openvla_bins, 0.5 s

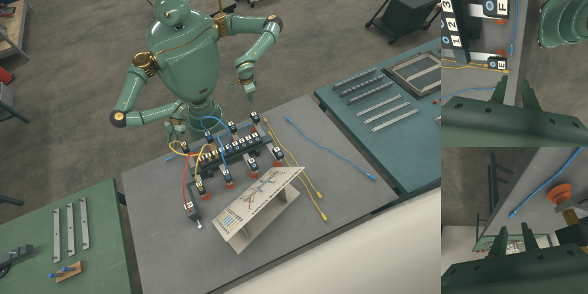R -276 -20 1211, -23 91 35, 88 35 -32, 30. L 150 -263 1115, 23 45 86, -26 -83 50, 30. Base. Camera 1087, -13 -48 -87

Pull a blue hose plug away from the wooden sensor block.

126 134 133 127 126 128 69 128 128 128 129 128 128 69 128 128 128
